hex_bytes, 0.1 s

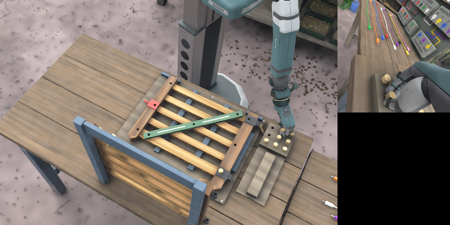R 476 1346 753, 0 100 0, 30 0 -95, 8, tips 16 38 123, 24 61 125, 5 60 125. Base. Camera 1397, 0 85 53, 100 0 0

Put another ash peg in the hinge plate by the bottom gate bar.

800800800800800800FFF8027F380E80380C809800800800800800800
